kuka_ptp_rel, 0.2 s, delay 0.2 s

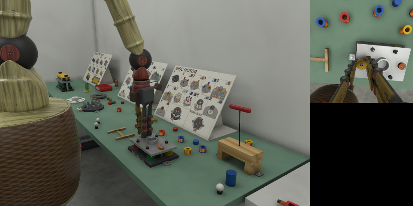R joints 13 6 44 109 0 20 152, 436 -91 74, 1 0 -100, 27 -96 1, 27. Torso joints 260. Base. Camera 98 -934 449, 40 87 -28, 91 -42 -1

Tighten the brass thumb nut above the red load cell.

PTP_REL {A1 0.02, A2 0.15, A3 0.01, A4 -0.06, A5 -0.28, A6 0.03, A7 1.71}
GRIP(0.0)
